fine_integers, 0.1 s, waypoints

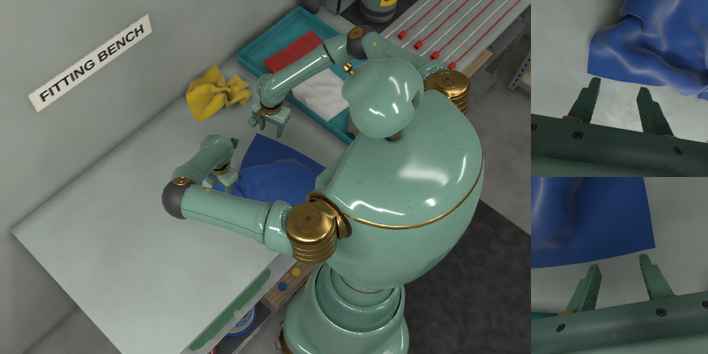R 526 -114 834, -1 0 -100, 96 27 -1, 50. L 490 144 835, -1 1 -100, -100 -3 1, 48. Base. Camera -160 648 2330, 34 -36 -87, -72 -69 1
52608,-11379,83405,-18879,-24966,129,4986,49028,14389,83461,22472,-21911,-207,4810,0,0,0

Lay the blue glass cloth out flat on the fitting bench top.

53535,-10739,82311,-18628,-25139,199,4660,50032,14311,82389,22063,-22338,28,4945,-13,-8,-8
